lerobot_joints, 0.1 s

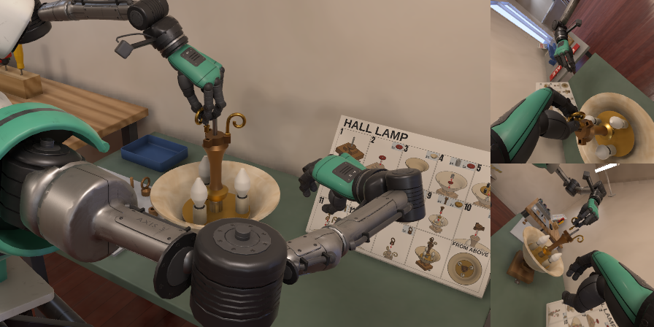R joints 82 83 -81 86 159 -70 -108, 491 -340 992, 34 47 -81, 0 86 50, 28, tips 15 25 124, 24 68 125, 6 69 125, -10 40 66, -21 39 60. L joints 114 28 -87 104 96 -59 -2, 458 -76 1083, 20 4 -98, -21 98 0, 0, tips 15 -40 125, 24 -54 126, 6 -55 125, -10 -43 56, -22 -42 51. Torso joints 235. Base. Camera -201 -813 1504, 64 61 -47, 69 -72 1
{"right_j1.pos": 82.4, "right_j2.pos": 83.4, "right_j3.pos": -81.1, "right_j4.pos": 85.8, "right_j5.pos": 159.4, "right_j6.pos": -69.6, "right_j7.pos": -107.9, "right_grip.pos": 29, "right_thumb_x.pos": 15.0, "right_thumb_y.pos": 25.1, "right_thumb_z.pos": 124.1, "right_index_x.pos": 23.9, "right_index_y.pos": 67.7, "right_index_z.pos": 125.1, "right_middle_x.pos": 6.2, "right_middle_y.pos": 68.5, "right_middle_z.pos": 125.3, "right_ring_x.pos": -9.7, "right_ring_y.pos": 39.9, "right_ring_z.pos": 65.9, "right_little_x.pos": -21.1, "right_little_y.pos": 38.7, "right_little_z.pos": 59.9, "left_j1.pos": 114.5, "left_j2.pos": 28.0, "left_j3.pos": -87.5, "left_j4.pos": 103.8, "left_j5.pos": 96.2, "left_j6.pos": -59.1, "left_j7.pos": -2.2, "left_grip.pos": 0, "left_thumb_x.pos": 14.7, "left_thumb_y.pos": -39.5, "left_thumb_z.pos": 124.5, "left_index_x.pos": 24.5, "left_index_y.pos": -54.3, "left_index_z.pos": 125.8, "left_middle_x.pos": 6.4, "left_middle_y.pos": -55.0, "left_middle_z.pos": 125.3, "left_ring_x.pos": -9.9, "left_ring_y.pos": -43.2, "left_ring_z.pos": 55.8, "left_little_x.pos": -21.6, "left_little_y.pos": -41.7, "left_little_z.pos": 50.5, "t1.pos": 234.9, "forward.pos": 0.0, "left.pos": 0.0, "turn_left.pos": 0.0}

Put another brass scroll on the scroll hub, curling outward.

{"right_j1.pos": 82.3, "right_j2.pos": 83.4, "right_j3.pos": -81.1, "right_j4.pos": 85.7, "right_j5.pos": 159.5, "right_j6.pos": -69.6, "right_j7.pos": -108.1, "right_grip.pos": 30, "right_thumb_x.pos": 15.1, "right_thumb_y.pos": 24.9, "right_thumb_z.pos": 124.1, "right_index_x.pos": 23.9, "right_index_y.pos": 67.3, "right_index_z.pos": 125.0, "right_middle_x.pos": 6.2, "right_middle_y.pos": 68.6, "right_middle_z.pos": 125.3, "right_ring_x.pos": -9.7, "right_ring_y.pos": 39.9, "right_ring_z.pos": 65.8, "right_little_x.pos": -20.8, "right_little_y.pos": 38.6, "right_little_z.pos": 60.0, "left_j1.pos": 113.9, "left_j2.pos": 27.8, "left_j3.pos": -87.7, "left_j4.pos": 103.5, "left_j5.pos": 96.0, "left_j6.pos": -58.9, "left_j7.pos": -3.0, "left_grip.pos": 0, "left_thumb_x.pos": 17.7, "left_thumb_y.pos": -50.5, "left_thumb_z.pos": 120.5, "left_index_x.pos": 22.5, "left_index_y.pos": -47.3, "left_index_z.pos": 122.8, "left_middle_x.pos": 6.4, "left_middle_y.pos": -51.0, "left_middle_z.pos": 123.3, "left_ring_x.pos": -10.0, "left_ring_y.pos": -43.4, "left_ring_z.pos": 55.6, "left_little_x.pos": -21.0, "left_little_y.pos": -41.0, "left_little_z.pos": 51.2, "t1.pos": 235.0, "forward.pos": 0.0, "left.pos": -0.1, "turn_left.pos": 0.0}
